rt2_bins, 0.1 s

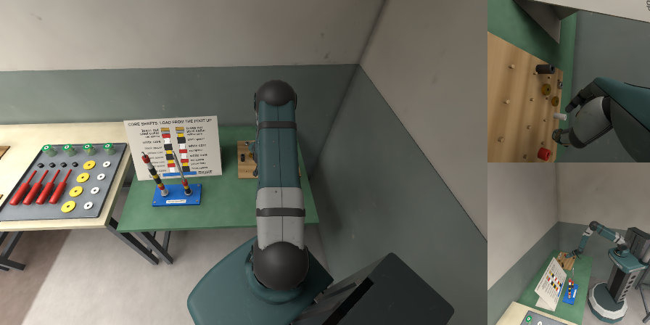R 526 -360 824, 5 -64 -77, 100 8 0, 22, tips 15 21 124, 15 73 125, 6 43 74. Base. Head -36 52. Camera 1 129 1645, 50 -36 -78, -58 -81 0

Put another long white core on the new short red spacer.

0 135 111 124 129 129 125 196 128 128 128 128 128 128 128 128 128 128 128 128 128 128
